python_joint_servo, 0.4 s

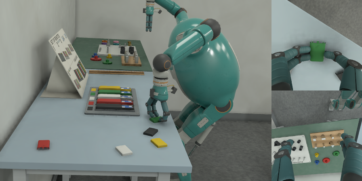R joints -40 94 104 121 -60 115 126, 283 -421 230, 0 0 -100, 0 100 0, 126, tips 0 -75 146, 12 74 147, -12 74 147. L joints 98 129 -108 80 -60 64 83, 251 723 5, 0 0 -100, -50 87 0, 32, tips 0 26 129, 12 -23 130, -12 -22 130. Torso joints 356. Base. Camera 347 2093 537, 0 -96 -29, -100 -2 6
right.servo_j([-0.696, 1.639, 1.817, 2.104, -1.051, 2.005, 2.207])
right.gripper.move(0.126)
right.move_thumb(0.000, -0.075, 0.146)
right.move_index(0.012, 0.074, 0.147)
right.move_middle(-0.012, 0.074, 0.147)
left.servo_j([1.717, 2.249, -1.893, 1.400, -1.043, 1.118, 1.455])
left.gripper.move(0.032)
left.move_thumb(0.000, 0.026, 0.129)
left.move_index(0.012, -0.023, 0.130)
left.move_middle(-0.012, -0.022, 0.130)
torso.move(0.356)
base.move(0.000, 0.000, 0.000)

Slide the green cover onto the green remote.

right.servo_j([-0.696, 1.638, 1.817, 2.104, -1.051, 2.005, 2.206])
left.servo_j([1.711, 2.263, -1.858, 1.403, -1.052, 1.147, 1.452])
left.gripper.move(0.017)
left.move_thumb(0.000, 0.022, 0.128)
left.move_index(0.012, -0.019, 0.129)
left.move_middle(-0.012, -0.019, 0.129)
